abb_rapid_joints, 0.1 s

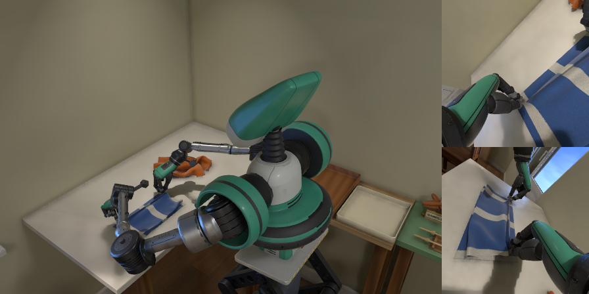R joints 58 25 -54 61 90 -57 -56, 603 -73 35, 6 15 -99, 33 93 16, 0, tips 14 41 126, 24 51 126, 5 47 126, -10 43 56, -22 42 51. L joints 61 38 -66 83 43 -59 38, 607 161 35, -5 1 -100, -99 14 5, 0, tips 15 -39 126, 24 -49 125, 8 -50 127, -10 -43 56, -22 -42 51. Torso joints 275. Base. Camera -424 848 1072, 52 -68 -51, -79 -61 0
T_ROB_R: MoveAbsJ [58.3,25.3,-54.4,60.9,89.8,-57.0,-56.4], vmax, fine, tool0;
T_ROB_R: g_MoveTo 0.0;
T_ROB_R: Set_thumb [13.7,41.0,125.7];
T_ROB_R: Set_index [24.4,50.6,125.8];
T_ROB_R: Set_middle [5.0,47.0,125.8];
T_ROB_R: Set_ring [-9.7,42.9,55.8];
T_ROB_R: Set_little [-21.8,41.8,50.9];
T_ROB_L: MoveAbsJ [60.6,37.8,-66.2,82.7,43.1,-59.0,37.9], vmax, fine, tool0;
T_ROB_L: g_MoveTo 0.0;
T_ROB_L: Set_thumb [14.8,-38.6,126.3];
T_ROB_L: Set_index [24.2,-49.4,125.3];
T_ROB_L: Set_middle [8.3,-49.5,126.8];
T_ROB_L: Set_ring [-9.7,-43.3,55.7];
T_ROB_L: Set_little [-21.8,-41.9,51.1];
Set_torso [274.5];
Set_base [0.0,0.0,0.0];

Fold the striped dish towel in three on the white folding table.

T_ROB_R: MoveAbsJ [58.8,26.6,-54.0,63.0,89.7,-58.2,-54.8], vmax, fine, tool0;
T_ROB_R: Set_thumb [16.4,64.0,117.2];
T_ROB_R: Set_index [20.4,38.6,120.8];
T_ROB_R: Set_middle [5.0,37.9,120.7];
T_ROB_R: Set_ring [-9.8,42.5,55.8];
T_ROB_R: Set_little [-21.5,41.8,50.9];
T_ROB_L: MoveAbsJ [60.0,40.0,-65.6,86.5,41.4,-58.7,39.8], vmax, fine, tool0;
T_ROB_L: Set_thumb [17.4,-63.9,117.0];
T_ROB_L: Set_index [21.5,-40.9,121.6];
T_ROB_L: Set_middle [5.5,-39.0,121.0];
T_ROB_L: Set_ring [-9.8,-43.5,55.5];
T_ROB_L: Set_little [-21.3,-41.1,51.3];
Set_base [-0.2,0.0,0.0];
